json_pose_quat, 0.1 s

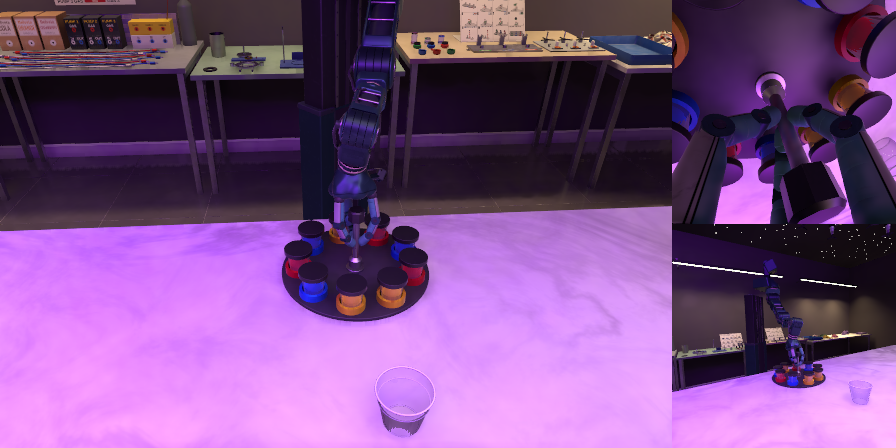R 415 -442 85, 26 -14 -95, 85 -43 30, 9, tips 0 -13 152, 11 6 152, -11 6 152. Base. Camera 1013 -1057 671, -62 57 -54, 68 73 0
{"arm": {"position": [0.415, -0.442, 0.085], "rotation": [0.131, 0.843, 0.516, 0.076], "gripper": 0.009, "thumb": [0.000, -0.013, 0.152], "index": [0.011, 0.006, 0.152], "middle": [-0.011, 0.006, 0.152]}, "base": [0.000, 0.000, 0.000]}

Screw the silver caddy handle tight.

{"arm": {"position": [0.415, -0.441, 0.085], "rotation": [0.144, 0.947, 0.284, 0.045], "gripper": 0.000, "thumb": [0.000, 0.002, 0.145], "index": [-0.008, -0.005, 0.140], "middle": [0.007, -0.004, 0.140]}}
